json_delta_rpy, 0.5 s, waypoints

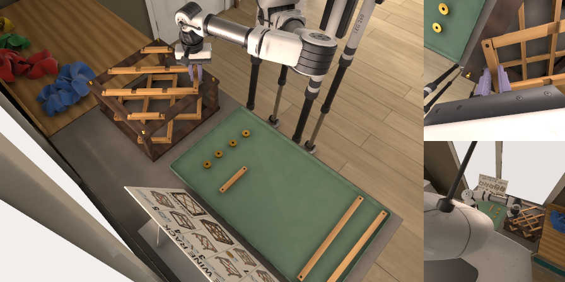R 558 -72 177, 4 4 -100, 71 -70 0, 15. Base. Camera 1024 527 934, -35 -41 -84, -72 70 -4

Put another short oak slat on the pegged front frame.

{"arm": {"position": {"x": 1.2, "y": 0.7, "z": -5.6}, "rotation": {"roll": 0.0, "pitch": 0.0, "yaw": -0.1}, "grip": 0.27}, "base": {"forward": -0.3, "left": 0.3, "turn_left": 0.0}}
